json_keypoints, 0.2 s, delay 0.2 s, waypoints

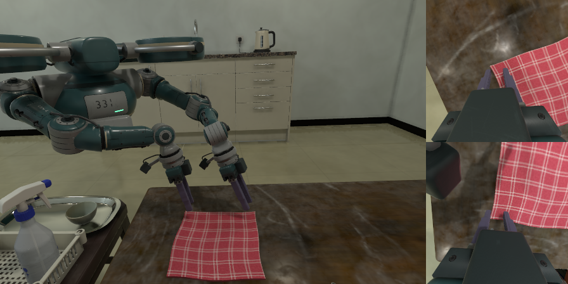R 377 94 46, 18 18 -97, 71 -71 0, 28. L 504 213 47, 36 17 -92, 44 -90 0, 28. Camera 892 -282 468, -68 65 -34, 70 72 -4
{"right": {"points": [356.4, 73.3, 161.8, 360.4, 111.6, 45.6, 394.6, 77.3, 45.5]}, "left": {"points": [460.7, 192.3, 156.7, 514.0, 191.7, 46.6, 493.1, 234.5, 46.6]}}

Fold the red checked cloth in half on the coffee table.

{"right": {"points": [358.0, 74.4, 131.8, 365.5, 109.2, 15.6, 392.7, 82.0, 15.6]}, "left": {"points": [463.4, 189.5, 125.5, 514.9, 193.8, 15.5, 497.9, 228.5, 15.7]}}
